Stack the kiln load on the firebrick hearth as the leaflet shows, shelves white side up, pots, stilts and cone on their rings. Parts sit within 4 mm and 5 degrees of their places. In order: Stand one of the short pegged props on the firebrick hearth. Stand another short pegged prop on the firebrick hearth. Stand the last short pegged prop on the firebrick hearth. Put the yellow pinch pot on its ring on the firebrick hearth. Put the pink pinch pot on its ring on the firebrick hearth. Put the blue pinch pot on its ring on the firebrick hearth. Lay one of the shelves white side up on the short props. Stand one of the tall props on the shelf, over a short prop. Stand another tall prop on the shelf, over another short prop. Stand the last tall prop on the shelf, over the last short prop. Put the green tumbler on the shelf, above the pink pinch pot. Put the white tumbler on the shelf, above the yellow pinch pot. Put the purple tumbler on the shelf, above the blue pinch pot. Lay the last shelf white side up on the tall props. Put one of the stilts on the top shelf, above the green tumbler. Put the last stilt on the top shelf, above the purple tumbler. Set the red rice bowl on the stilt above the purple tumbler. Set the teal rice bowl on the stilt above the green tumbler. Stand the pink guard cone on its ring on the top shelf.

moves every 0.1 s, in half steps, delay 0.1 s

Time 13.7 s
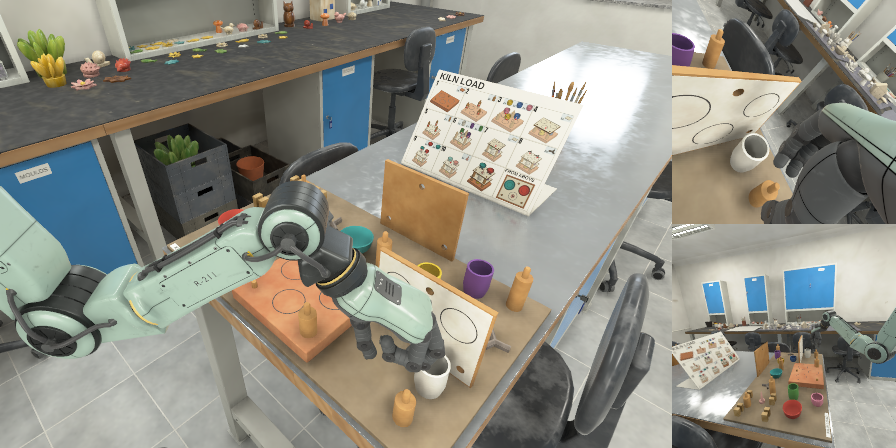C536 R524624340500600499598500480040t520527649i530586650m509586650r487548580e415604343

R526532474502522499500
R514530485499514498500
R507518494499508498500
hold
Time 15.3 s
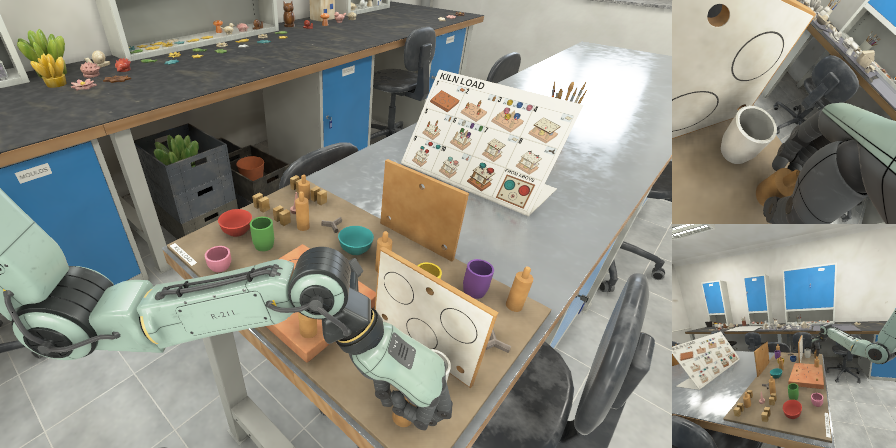C536 R529647335500600500594500465029t519532649i530580650m509580650r487548580e414605343

R500500500t500500499i500494500m500494500
Rt500502499i500499499m500499499
Rt501506498i500498499m499498498r500500499
Rt501512498i500498499m499498498r500500496
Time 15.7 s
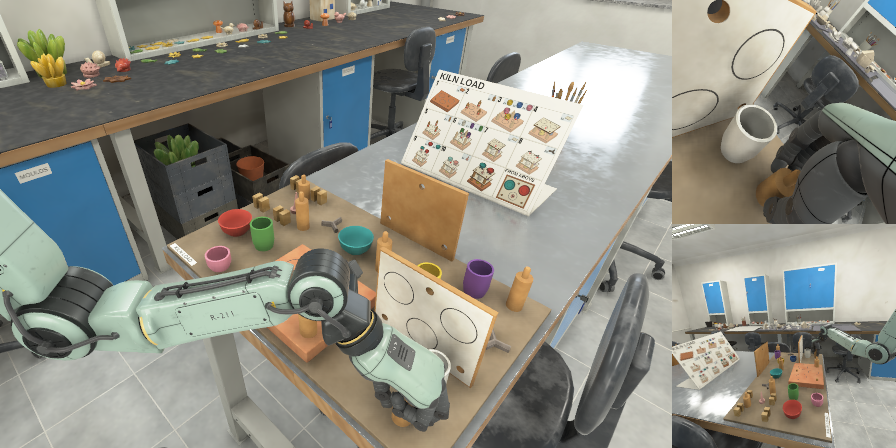C536 R529647335500600500594499465026t519532649i531577650m509577650r487548580e414605343

Rt501512497i500496499m499496498
Rt501511498r500500496
R502496499t501509498i499495499m500495499r500500497
R502482499r500500497
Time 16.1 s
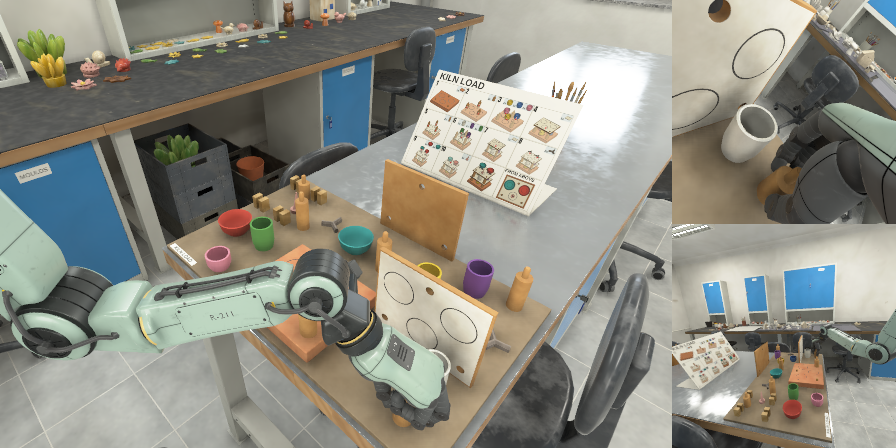C536 R529647335500600500594500465024t520534648i531578650m508578650r487548575e414605343

R500464500r500501497
R493442512500498500500m500495498r500501497
R486428531
R478438559502498501500t500509498r500501497
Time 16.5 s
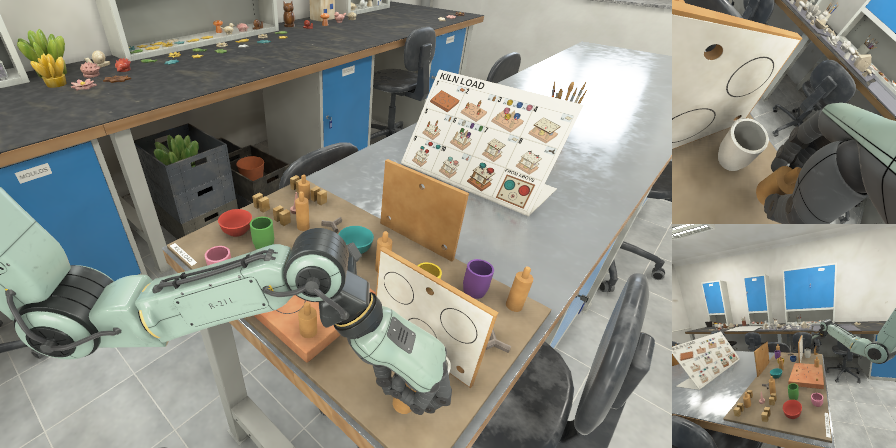C536 R528637337501600500594499466024t520534648i531578650m508577650r487549571e415604343

R467458580
R462476590503498503500
R458488591r500501498
R454492591501500504500
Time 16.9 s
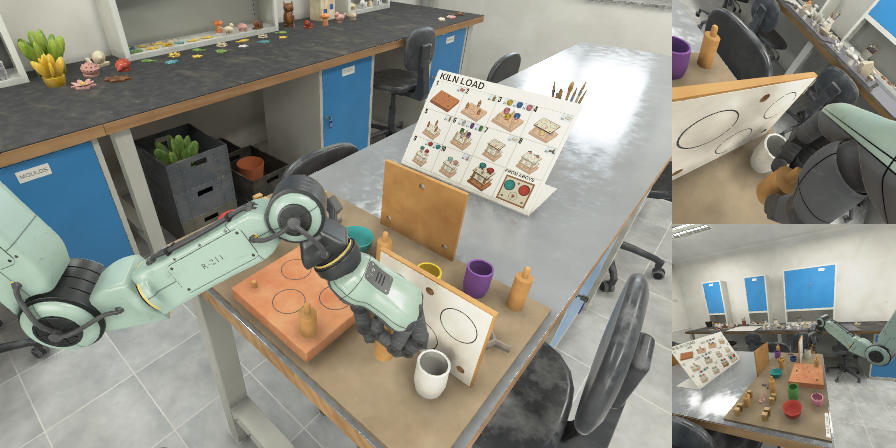C536 R521629354500600502594500467024t520534648i531578650m508577650r487550569e413605348

R449494588499502502500
R444494585497502503500
R443492583494504502500
R451490587
